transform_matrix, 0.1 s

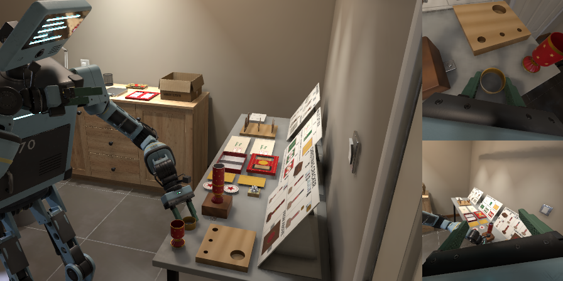R 384 22 1293, 34 94 -7, 86 -28 43, 110. L 545 257 800, 67 -21 -71, -31 -95 -1, 49. Camera 1175 -595 1561, -49 78 -39, 84 54 2
right matrix: -0.381 0.859 0.341 0.384 0.206 -0.281 0.937 0.022 0.902 0.427 -0.070 1.293; gripper: 0.110
left matrix: 0.674 -0.310 0.671 0.545 -0.223 -0.951 -0.215 0.257 0.704 -0.005 -0.710 0.800; gripper: 0.049

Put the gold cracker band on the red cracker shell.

right matrix: -0.380 0.860 0.341 0.384 0.206 -0.281 0.937 0.022 0.902 0.427 -0.070 1.292
left matrix: 0.673 -0.309 0.672 0.545 -0.222 -0.951 -0.214 0.257 0.705 -0.005 -0.709 0.808; gripper: 0.043
